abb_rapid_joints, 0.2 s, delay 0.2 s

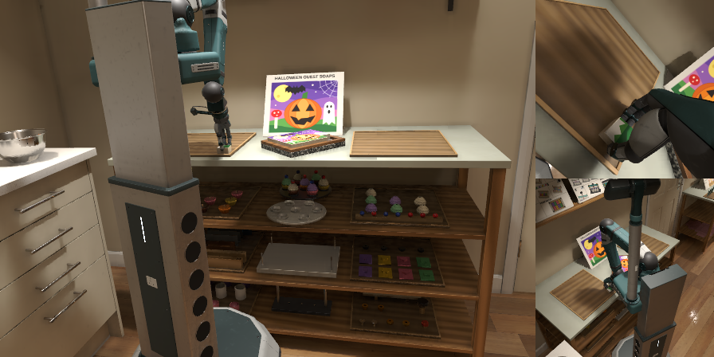R joints -20 67 134 -49 -5, 358 123 32, -11 -10 -99, 90 41 -14, 39, tips 15 19 124, 21 73 125, 4 73 125. Torso joints 876. Base. Camera -831 -954 402, 77 56 -31, 57 -82 -6
MoveAbsJ [-20.3,66.6,133.6,-49.4,-5.1], vmax, fine, tool0;
g_MoveTo 39.2;
Set_thumb [15.0,19.1,124.4];
Set_index [21.1,73.1,125.1];
Set_middle [4.1,73.5,125.4];
Set_torso [875.7];
Set_base [0.0,0.0,0.0];

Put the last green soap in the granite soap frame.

MoveAbsJ [-20.1,62.2,136.7,-48.1,-5.3], vmax, fine, tool0;
g_MoveTo 24.2;
Set_thumb [15.2,26.5,123.5];
Set_index [21.0,68.5,124.3];
Set_middle [4.1,69.5,124.4];
